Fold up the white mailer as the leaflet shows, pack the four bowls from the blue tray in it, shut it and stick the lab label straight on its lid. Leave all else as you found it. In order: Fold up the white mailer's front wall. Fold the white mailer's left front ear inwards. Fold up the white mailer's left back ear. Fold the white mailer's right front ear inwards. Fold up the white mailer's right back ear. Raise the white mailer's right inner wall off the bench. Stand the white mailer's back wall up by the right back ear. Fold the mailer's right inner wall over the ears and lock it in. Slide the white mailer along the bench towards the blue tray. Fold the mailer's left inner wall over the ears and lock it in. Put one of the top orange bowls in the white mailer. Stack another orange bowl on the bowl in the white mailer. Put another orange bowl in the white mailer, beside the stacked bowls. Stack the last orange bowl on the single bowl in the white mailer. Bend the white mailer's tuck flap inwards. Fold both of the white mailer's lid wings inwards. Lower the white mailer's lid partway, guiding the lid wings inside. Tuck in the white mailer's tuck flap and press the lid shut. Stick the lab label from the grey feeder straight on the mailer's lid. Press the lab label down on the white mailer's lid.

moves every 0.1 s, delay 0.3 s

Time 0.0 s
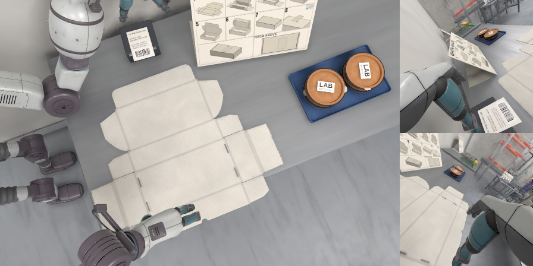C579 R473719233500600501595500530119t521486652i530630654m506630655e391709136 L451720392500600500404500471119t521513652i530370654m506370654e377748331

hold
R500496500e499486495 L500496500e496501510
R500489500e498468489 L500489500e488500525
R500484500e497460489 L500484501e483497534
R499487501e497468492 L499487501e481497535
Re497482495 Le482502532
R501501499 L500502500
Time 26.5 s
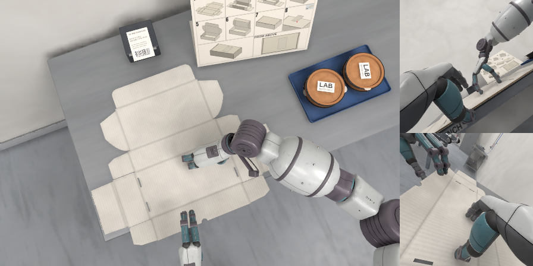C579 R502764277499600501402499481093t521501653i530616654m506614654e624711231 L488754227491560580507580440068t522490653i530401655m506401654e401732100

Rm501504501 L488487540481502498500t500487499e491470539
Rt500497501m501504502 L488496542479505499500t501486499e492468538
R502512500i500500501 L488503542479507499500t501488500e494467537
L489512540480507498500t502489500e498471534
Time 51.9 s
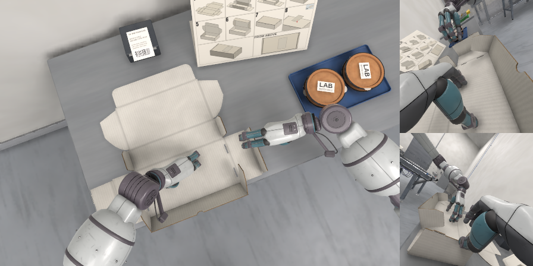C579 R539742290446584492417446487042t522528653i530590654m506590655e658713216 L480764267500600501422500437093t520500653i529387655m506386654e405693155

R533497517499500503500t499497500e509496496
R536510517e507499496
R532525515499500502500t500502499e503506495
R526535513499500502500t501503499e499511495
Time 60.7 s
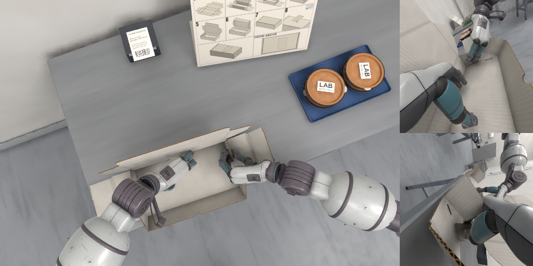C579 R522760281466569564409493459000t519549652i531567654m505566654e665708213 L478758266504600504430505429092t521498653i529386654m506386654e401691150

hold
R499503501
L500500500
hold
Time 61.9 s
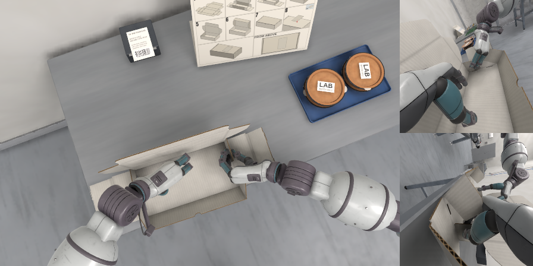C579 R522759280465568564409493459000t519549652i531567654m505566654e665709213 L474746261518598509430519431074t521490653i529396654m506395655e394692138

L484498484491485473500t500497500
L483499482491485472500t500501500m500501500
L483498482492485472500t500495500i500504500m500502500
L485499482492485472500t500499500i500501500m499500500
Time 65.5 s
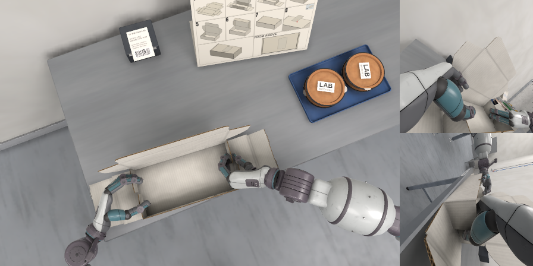C579 R523760277470571564407494463002t518546653i531568655m505568655e666710212 L449748250593518533531515406055t523479654i530405654m506403655e406739095

R508496486493500498500t502488500i500511500m500512500 Lt489503499
R506496480492500497500t502488501i499511500m500512500
R499496480491501497500t501489501i499511500m501511500 Lm498503499
R487496485490500497500t501491500i499509500m501509500 Lt489503498
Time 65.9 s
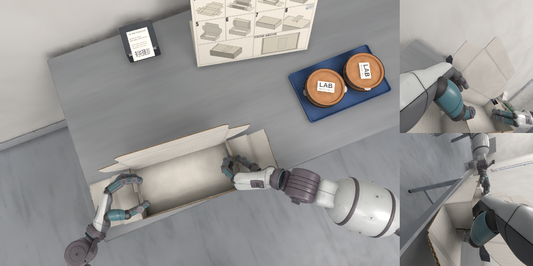C579 R526757274471574561407494463015t520540653i531575655m505575655e668708211 L449748250593518533531515406056t522480654i530405654m506402655e406739095

R480498492490500497500i500506500
R481499497490500496500
R489489502489501498500e486493513 Lm498502500
R500470509487502500500 L501510499
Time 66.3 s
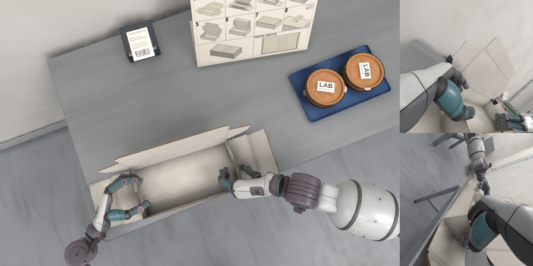C579 R524755266474582551407493464041t521527653i530588655m506588655e668706212 L449748250593518533531515406054t522479653i530405654m505404654e406739095

R511459519485502502500
R519461527484502504500
R524468533483503505500 Lt490506500
R527473536483503505500 Lt491507500
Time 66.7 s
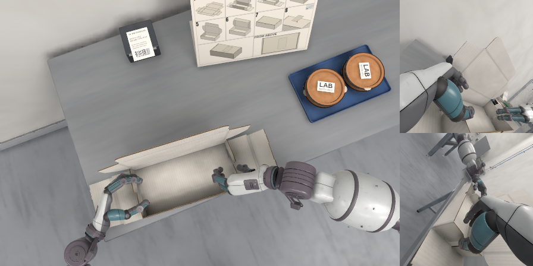C579 R523745268476591534406487468044t521526653i530590655m506590655e663702218 L448748250593518533530515406052t520478653i530405654m505405654e406739095

R522481529487503504500 Lm499501500
R510492516
Lt491506499m499500500
R499501501
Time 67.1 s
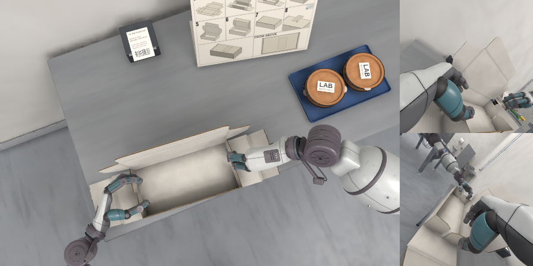C579 R533733280470594515407474476044t521526653i530590655m506590655e663699218 L448748250593518533530515406053t520479653i530405654m506405654e406739095

Lt492506499
hold
hold
Lt492507499
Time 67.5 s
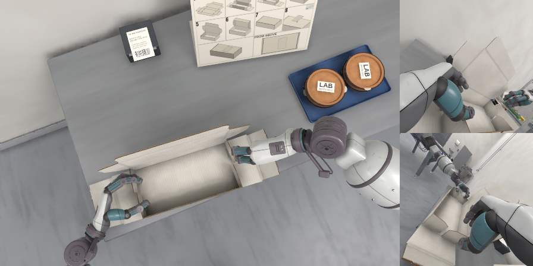C579 R533732281470594514406474476044t521526653i530590655m506590655e663699219 L448748250593518533530515406054t520479653i530405654m506404654e406739095

Lm498501501
Lt492507499
hold
hold
R525503509494501508500e516504487
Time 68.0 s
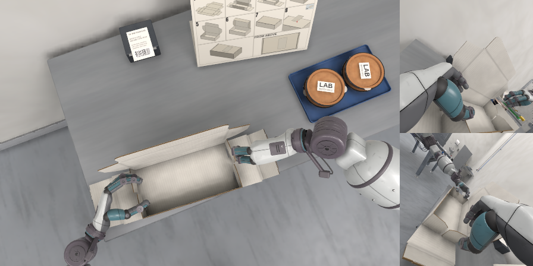C579 R534732281470594514406474476044t521526653i530590655m506590655e663699219 L448748250593518533530515406054t521479653i530405654m506404655e406739095

R551505517489502517500e529512474 Lt493507499m497501499
R566507522487503521500e530517470
R564510521487502521500e520520474
R556516520488502520500e511522479
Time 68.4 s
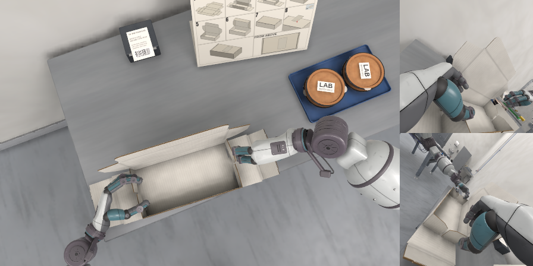C579 R536733281467594511407470477044t521526653i530590655m506590655e665699217 L448748250593518533531515406054t521480653i530405654m506404655e406739095

R546526517489502517500e503524484
R527543510493501511500e494528490 Lt492505499
R505554503497500507500e483538492 L501511499
R477549493498500507500e477542493 L501512499m499501499
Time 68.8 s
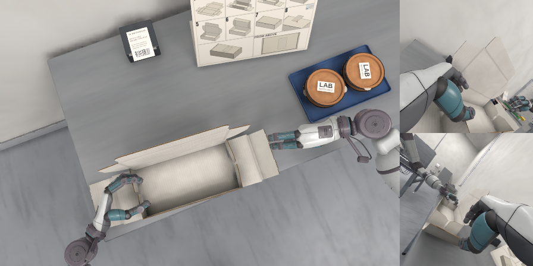C579 R564736290438578496422438490044t521526653i530590655m506590655e675710204 L449748250593518533530515406055t522481653i530405654m505404654e406739095

R457533487498500508500e473543491 L501513499
R445518484499501509500e470542491 L501515499m499501500
R444511483499500510500e471537492 L501515499
R454503486499499509500e477524497 L501515499t488504499
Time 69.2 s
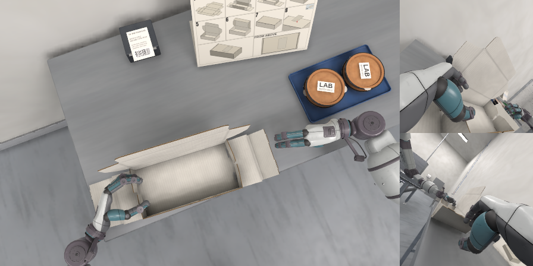C579 R562754289428569492431428494044t521526653i530590655m506590655e666726201 L448748250593518533530515406055t522480653i530405654m506405654e406739095

R465496490499498506500
R475486495500498503500 L501514499t487505499m497501500
R480479496500497501500i500502500 Lt486506499
R479478495500497499500 Lm496500500
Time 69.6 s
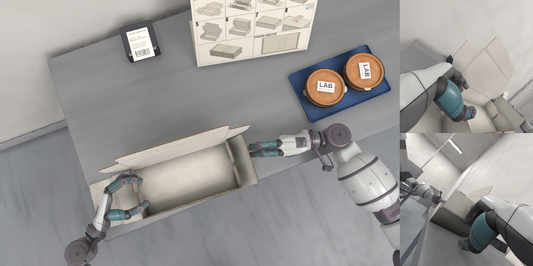C579 R542756282420559491442419494043t521526653i530588654m506590655e656737199 L448748250593518533530515406054t524479653i530405654m507405654e406739095

R475483495501496495500i500503500e495489514 Lt486507499
R470490494502496489500i500504501e496480520 Lt486507499m496500501
R469495494503496483500 Lt486507499
R475499495504496479500 Lt486507499
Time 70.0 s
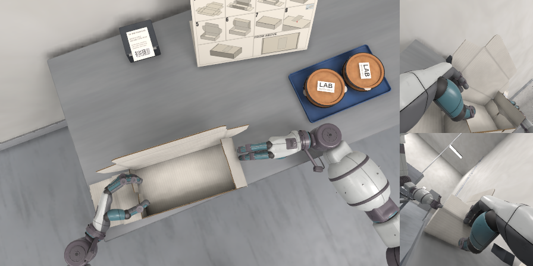C579 R533748279420559487442419492044t521526653i530589654m506590655e654735203 L448748250593518533530515406053t523478653i530405654m507405654e406739095

R483502498504497477500
R489503500505498476500i500498499 Lt486507498m496501500
R490505499505498476500e494464524
R491506499505498476500e490466524 Lt486507498
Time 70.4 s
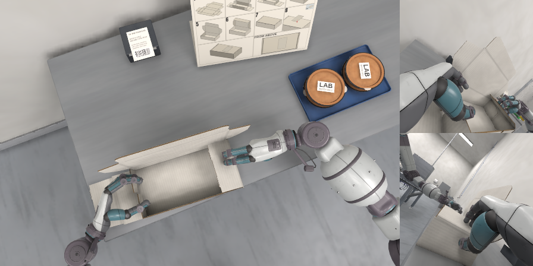C579 R523746276435575486427433485045t521526653i530592655m506590654e652726211 L448748250593518533530516406054t522479654i530405654m506404655e406739095

R491507500505498476500m499500500e485469523 Lt486508498m497501499
R492508500506497476500
R493507501506497478500
R495506501503499486500 Lm497501500
